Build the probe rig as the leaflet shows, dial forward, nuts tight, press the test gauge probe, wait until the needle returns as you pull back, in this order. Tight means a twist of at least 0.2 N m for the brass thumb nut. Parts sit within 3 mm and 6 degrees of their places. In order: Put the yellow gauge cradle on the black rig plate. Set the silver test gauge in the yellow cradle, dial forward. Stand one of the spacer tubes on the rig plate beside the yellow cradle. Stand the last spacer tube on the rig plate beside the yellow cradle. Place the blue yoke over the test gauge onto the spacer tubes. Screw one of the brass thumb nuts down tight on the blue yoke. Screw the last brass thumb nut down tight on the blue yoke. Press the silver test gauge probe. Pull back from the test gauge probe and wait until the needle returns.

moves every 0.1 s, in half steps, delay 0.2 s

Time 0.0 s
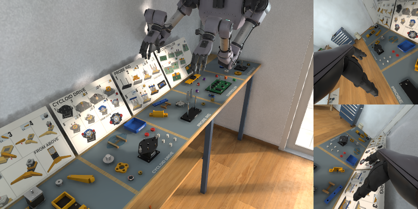C531 R486635618500600500441500419096t515488623i526605624m505606625r484606622l460602603e493638701 L545631555500600500558500581096t515512623i526395624m505394625r484394622l460398603e596645610

hold
R500494500 L500494500
R500482500e500482500 L500482500e500482500
R500466500e502464501 L500466500e502464501
R500452500e499454497 L500454500e500454500
R500448500e496454494 L500448500e496454494
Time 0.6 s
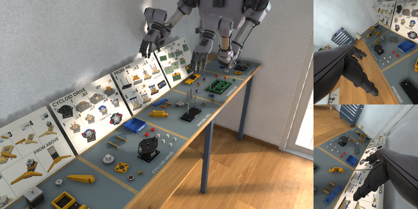C531 R486631618500600500441500419096t515488623i526605624m505606625r484606622l460602603e492634701 L545626555500600500558500581096t515512623i526395624m505394625r484394622l460398603e596641610

R500454500e497458497 L500454500e497458497
R500460500e500460500 L500460500e500460500
R500464500e503462503 L500464500e501460503
R500476500e508468507 L498474499e506468506
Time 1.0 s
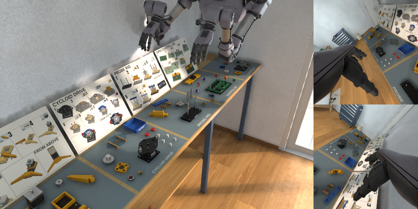C531 R486620618500600500441500419096t515488623i526605624m505606625r484606622l460602603e492624700 L545616555500600500558500581096t515512623i526395624m505394625r484394622l460398603e596631609

L500490500
hold
hold
hold
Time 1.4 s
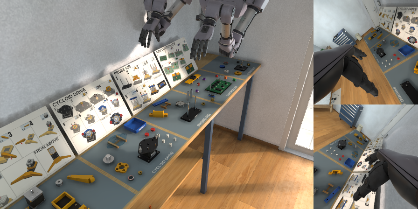C531 R486618618500600500441500419096t515488623i526605624m505606625r484606622l460602603e493620701 L545613555501600500558500581096t515512623i526395624m505394625r484394622l460398603e596626610

hold
B500501500
B502505498
B506512496
B510520493
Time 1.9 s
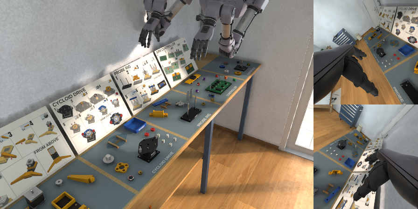C531 R486618618500600500441500419096t515488623i526605624m505606625r484606622l460602603e493620701 L545613555500600500558500581096t515512623i526395624m505394625r484394622l460398603e597627610

B514528491
B517534488
B521541486
B523546484
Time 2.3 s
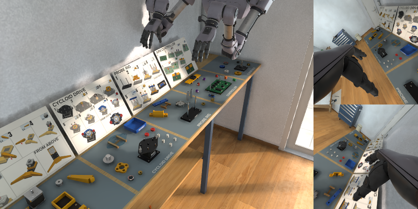C531 R489618611500600500439500420096t515488623i526605624m505606625r484606622l460602603e500620692 L547613547500600500560500580096t515512623i526395624m505394625r484394622l460398603e601627598

B526551482
B528556481
B530559480
B531561479
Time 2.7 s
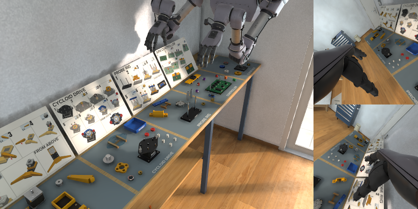C531 R496618599500600500436500423096t515488623i526605624m505606625r484606622l460602603e509620680 L551613531500600500564500577096t515512623i526395624m505394625r484394622l460398603e606627583

B531561479
B531562479
B531562479
B530560479
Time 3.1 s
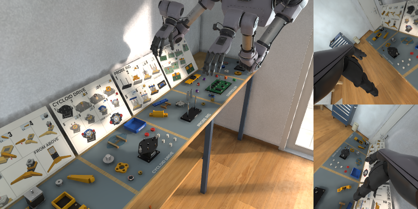C531 R506618576500600500431500428096t515488623i526605624m505606625r484606622l460602603e526620654 L556613505500600500569500572096t515512623i526395624m505394625r484394622l460398603e615627549

B529557480
B527553482
B525549483
B522544484
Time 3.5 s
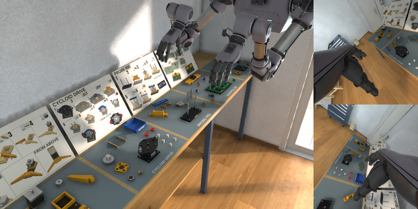C531 R513618556500600500426500432096t515488623i526605624m505606625r484606622l460602603e538620633 L559613482500600500573500568096t515512623i526395624m505394625r484394622l460398603e620627523

B519538487
B516532489
B513526491
B508517494
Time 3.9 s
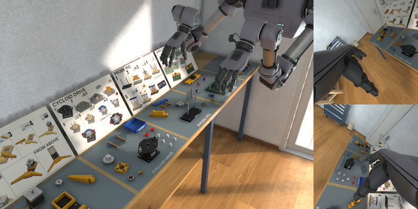C531 R517618543500600500424500435096t515488623i526605624m505606625r484606622l460602603e544620621 L560613467500600500576500565096t515512623i526395624m505394625r484394622l460398603e623627508

B504510497
hold
hold
hold
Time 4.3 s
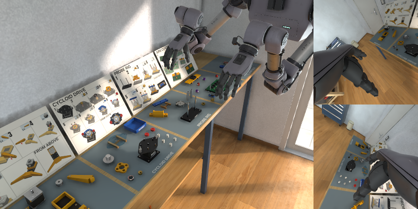C531 R519618536500600500422500437096t515488623i526605624m505606625r484606622l460602603e547620614 L560613459500600500577500563096t515512623i526395624m505394625r484394622l460398603e624627499

hold
hold
hold
R503502497499500497500
R509504492496498494500
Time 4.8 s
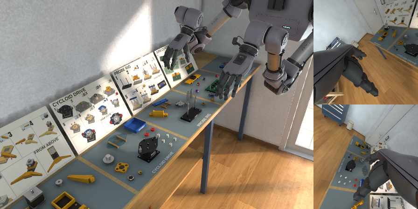C531 R519617536500600500422500437096t515488623i526605624m505606625r484606622l460602603e547620614 L560613460500600500577500563096t515512623i526395624m505394625r484394622l460398603e624627499

R512504489491496490500
R515506486490496486500
R521506482487496483500
R528506480482494477500
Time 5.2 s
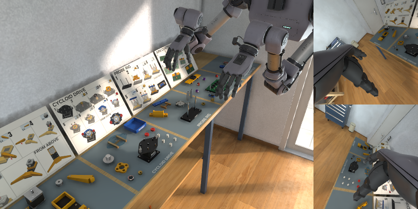C531 R521618534505600495424501435096t515488623i526605624m505606625r484606622l460602603e547620615 L560613460500600500577500563096t515512623i526395624m505394625r484394622l460398603e624627499

R530504479480496472500
R534500475477498469500
R536494474474498464500
R537488477472500457500
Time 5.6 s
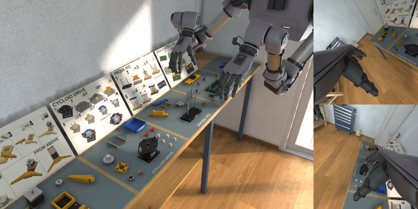C531 R529619528526594480427506432096t515488623i526605624m505606625r484606622l460602603e549621617 L560613459500600500577500563096t515512623i526395624m505394625r484394622l460398603e624627499

R535480476470502452500
R533470477465506446500
R524458479463508441500
R515448482463512435500
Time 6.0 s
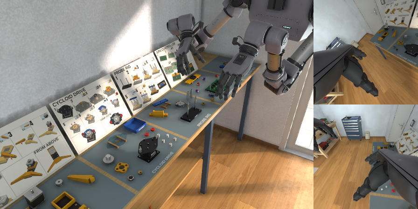C531 R538614522556572460430516431096t515488623i526605624m505606625r484606622l460602603e552622620 L560613459500600500577500563096t515512623i526395624m505394625r484394622l460398603e624627499

R501438485460516430500
R484428490458520425500
R465418497453524419500
R444414504448528415500
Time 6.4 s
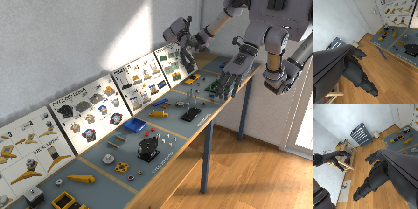C531 R539598518575521438434531431096t515488623i526605624m505606625r484606622l460602603e555623624 L560613460500600500577500563096t515512623i526395624m505394625r484394622l460398603e624627499

R423416516446532415500
R401426530443538411500
R388448545445542412500
R384480556451544414500
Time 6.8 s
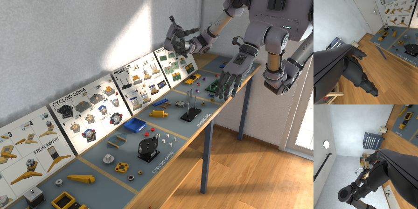C531 R525579520555458428441542431096t515488623i526605624m505606625r484606622l460602603e560625626 L560613460500600500577500563096t515512623i526395624m505394625r484394622l460398603e624627499

R382512564455546413500
R389548568460544411500
R395586574466544406500
R408622573472540402500
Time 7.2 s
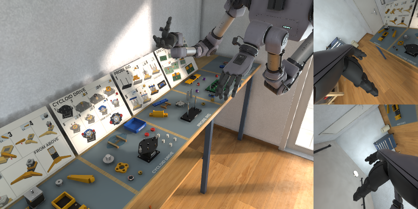C531 R493578536481417447452555432096t515488623i526605624m505606625r484606622l460602603e573631627 L560613460500600500577500563096t515512623i526395624m505394625r484394622l460398603e624627499

R425656568476536397500
R443686563478532389500
R467690554479524392500
R482686547479520394500
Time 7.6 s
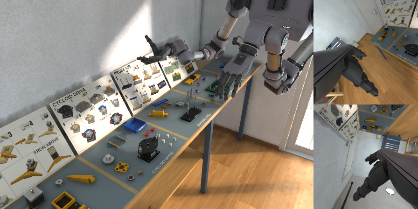C531 R474611552417451474482568429096t515488623i526605624m505606625r484606622l460602603e582633627 L560613459500600500577500563096t515512623i526395624m505394625r484394622l460398603e624627499

R496662539479520404500
R502646537480520409500
R507620536481520418500
R511600537482522422500
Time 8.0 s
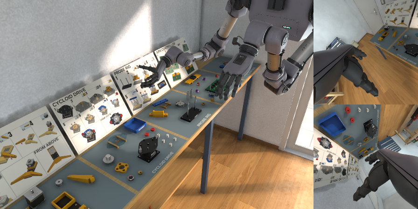C531 R471648561401511490515557419096t515488623i526606624m505606625r484606622l460602603e581632629 L560613460500600500577500563096t515512623i526395624m505394625r484394622l460398603e624627499

R515582537484522427500
R518564535485522432500
R518546534486524436500
R521534532488524441500
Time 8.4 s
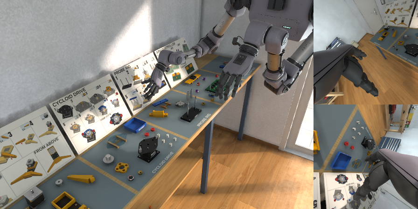C531 R475671569422563500527533409096t515488623i526605624m505606625r484606622l460602603e573627633 L560613460500600500577500563096t515512623i526395624m505394625r484394622l460398603e624627499

R522524529491522446500
R521514524492520449500
R520506522492520453500
R519500519492518461500
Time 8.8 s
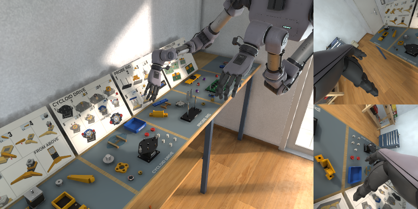C531 R482680577461592504519512403096t515488623i526605624m505606625r484606622l460602603e563620638 L560613460500600500577500563096t515512623i526395624m505394625r484394622l460398603e624627499

R518496516493516464500
R515494513496512469500
R511492510496512475500
R510492508496510480500
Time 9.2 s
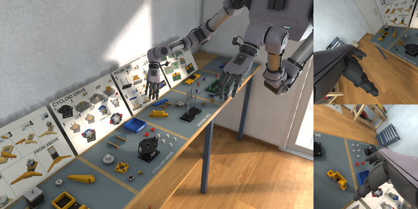C531 R486680580485599502510504401096t515488623i526605624m505606625r484606622l460602603e559616640 L560613460500600500577500563096t515512623i526395624m505394625r484394622l460398603e624627499

R506494506497506484500
R503496503497504491500
R503498503499502496500
hold
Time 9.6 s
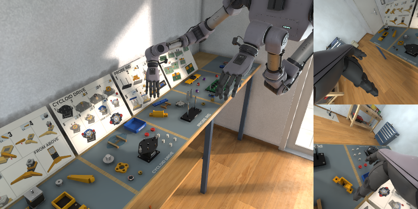C531 R489678582499600500503500400096t515488623i526605624m505606625r484606622l460602603e556613641 L560613460500600500577500563096t515512623i526395624m505394625r484394622l460398603e624627499

hold
R501514498t500501500i500499500m500499500r500499500
R501532496t500504501i500496501m500496500r500496500l501497502
R501562496t500507501i499493501m500492500r501493500l501495503
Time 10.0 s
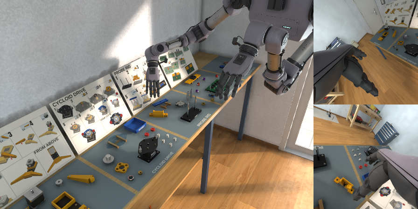C531 R489679582500600500503500400096t515488623i526605625m505606625r484606622l460602603e557614641 L560613460500600500577500563096t515512623i526395624m505394625r484394622l460398603e624627499

R500584500t500509501i499491501m500490500r501491500l502493504
R500590500t500510500i499491500m500490500r501490500l502492504
R500578500500500500500t500510500i499491500m500490500r501490500l502491503
R500558500t500510500i499490500m500490500r501490500l502491502
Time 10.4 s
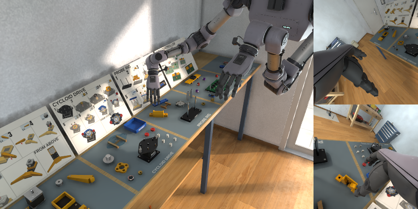C531 R489693582500600500503500400084t515497624i525596626m505596625r485597622l462595607e558620633 L560613460500600500577500563096t515512623i526395624m505394625r484394622l460398603e624627499

R503542499t500511500i499490500m500489500r501489500l502491501
R500526500t500511500i499490500m500489500r501489500l501493499
R499516502t500511500i499490500m500489500r501489500l501496498
R500508500t500510500i499489500m500489500r501490500l500497498
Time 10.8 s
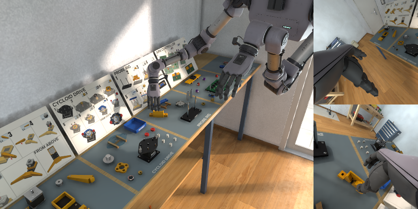C531 R489705581501600500503500400057t515510624i524583626m505583625r486583622l465580611e557624624 L560613460500600500577500563096t515512623i526395624m505394625r484394622l460398603e624627499

R500502500t500510500i499489500m500490500r501490500l501496499
Rt500508500i499494500m500495500r500495500l501496500
Rt500503500i500496500m500496500r500496500l501495500
Rt500499500m500499500l501495500
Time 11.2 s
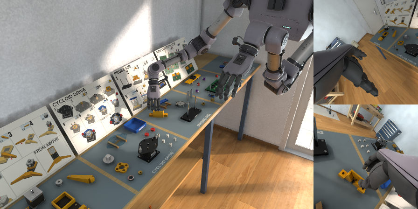C531 R489706582500600500503500400029t515524624i522568626m505569625r487569622l466574609e557624622 L560613460500600500577500563096t515512623i526395624m505394625r484394622l460398603e624627499

Rt500504499i500496499m500498500l501495500
Rt500501500i500500499m500499500l500499500
Rt500502500i500499500l500499500
Ri500502500
R503506497i500501500
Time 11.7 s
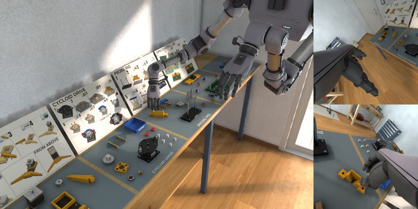C531 R489706582500600500503500400025t515526624i522566625m505567625r487567622l467569609e557624622 L560613460500600500577500563096t515512623i526395624m505394625r484394622l460398603e624627499

R506512496500502500500
R506520496
R503528499
R500530500
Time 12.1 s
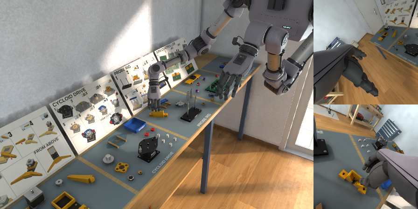C531 R490709581500600500502500400025t515527624i522567625m505567625r487567622l467568609e557625620 L560613460500600500577500563096t515512623i526395624m505394625r484394622l460398603e624627499

R500530500
R500522500
R500514500
R500506500
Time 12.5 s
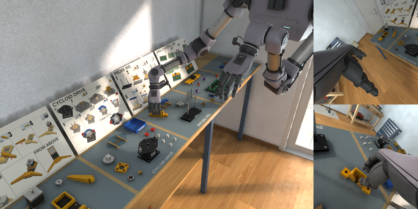C531 R490715581500600500502500400025t515527624i522567625m505567625r487567622l467568609e555626616 L560613460500600500577500563096t515512623i526395624m505394625r484394622l460398603e624627499

R500502500
hold
Rt500501500i500499500m500498500r500498500l500498500
Rt500504500i500496500m500495500r500495500l501495500
Rt500504500m500495500r500495500l501495500
Rt500504500i500496500m500495500r500494500l501495500
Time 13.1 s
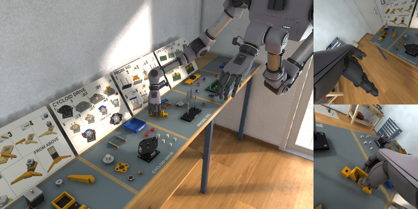C531 R490716581500600500502500400023t515528624i522566625m505565625r488566622l468567609e554625614 L560613460500600500577500563096t515512623i526395624m505394625r484394622l460398603e624627499

Rt500504500i500496500m500495500r500494500l501495500
Rt499504500i500496500m500495500r500494500l501495500
Rt499504500i500496500m500495500r501494500l501495500
Rt500504500i500496500m500495500r501494500l501495500
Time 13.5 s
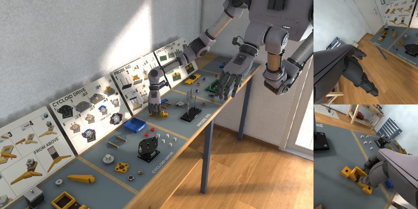C531 R490716581500600500502500400013t516532624i522562625m505559625r488559622l469561609e554625614 L560613460500600500577500563096t515512623i526395624m505394625r484394622l460398603e624627499

Rt500505500i500495500m500494500r500495500l501495500
Rt500505500i500495500l501496500
Rt500499500i500495500m500499499
Rt500504499i500499500m500498499r500498500l501497500
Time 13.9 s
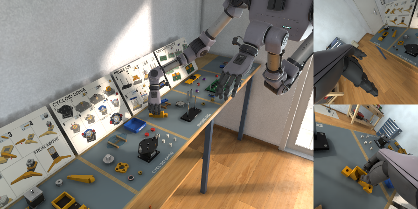C531 R490716581500600500502500400003t515536625i521556625m505553626r489552622l470555610e554625614 L560613460500600500577500563096t515512623i526395624m505394625r484394622l460398603e624627499

Rt501509497i500497498m500497498r500496500l501496500
Rt502515495i500496497m500496498
Rt502515495i500494497m500495498r500497498
Rt501514495r500498499
